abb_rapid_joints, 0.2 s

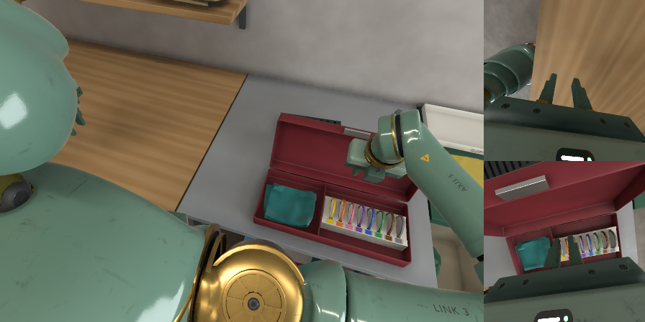R joints 127 93 -115 123 -129 90 12, 439 -443 170, 35 -4 -93, -11 -99 0, 15. L joints 84 64 -69 116 129 -122 0, 448 309 157, -1 0 -100, 100 -5 -1, 30. Torso joints 264. Base. Camera 9 -239 686, 61 12 -78, 20 -98 1
T_ROB_R: MoveAbsJ [127.1,92.9,-114.9,122.9,-129.4,89.6,11.5], vmax, fine, tool0;
T_ROB_R: g_MoveTo 14.8;
T_ROB_L: MoveAbsJ [83.6,64.1,-68.5,115.9,128.6,-122.3,-0.2], vmax, fine, tool0;
T_ROB_L: g_MoveTo 30.2;
Set_torso [263.7];
Set_base [0.0,0.0,0.0];

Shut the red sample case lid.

T_ROB_R: MoveAbsJ [128.7,89.6,-110.6,122.9,-130.3,88.2,15.4], vmax, fine, tool0;
Set_base [0.2,0.2,0.0];
